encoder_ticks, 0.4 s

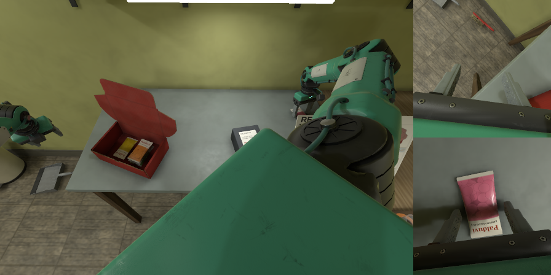R joints 54 80 -112 43 -51 60 -25, 264 -870 20, -19 8 -98, 41 91 -1, 72. L joints 77 9 -96 42 -104 56 -148, 848 102 131, 37 -4 -93, -11 -99 0, 70. Torso joints 752. Base. Head -43 54. Camera 109 -54 733, 43 -40 -81, -69 -73 0
2661,2958,777,2532,1466,2732,1762,72,2926,2154,957,2525,860,2684,369,70,752,0,0,2048,1555,2661

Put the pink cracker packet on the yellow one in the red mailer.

2663,2962,777,2538,1463,2725,1765,55,2926,2154,957,2525,860,2684,369,70,752,0,0,2048,1556,2661
